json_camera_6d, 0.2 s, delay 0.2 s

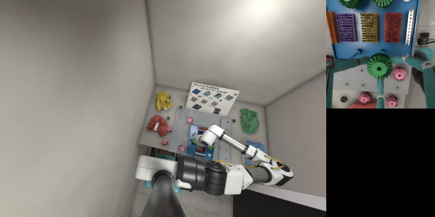R 266 280 1087, -4 31 95, -68 68 -25, 47, tips 0 -31 198, 26 13 199, -25 14 199. Base. Camera 2031, -1 -40 -91
{"arm": {"position": [0.266, 0.280, 1.087], "rotation": [0.728, 0.661, -0.179, -0.684, 0.685, -0.253], "gripper": 0.047, "thumb": [0.000, -0.031, 0.198], "index": [0.026, 0.013, 0.199], "middle": [-0.025, 0.014, 0.199]}, "base": [0.000, 0.000, 0.000]}

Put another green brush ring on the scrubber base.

{"arm": {"position": [0.267, 0.285, 1.099], "rotation": [0.728, 0.661, -0.180, -0.684, 0.685, -0.252], "gripper": 0.032, "thumb": [0.000, -0.004, 0.191], "index": [-0.005, -0.010, 0.186], "middle": [0.003, -0.009, 0.187]}, "base": [0.000, 0.000, 0.000]}
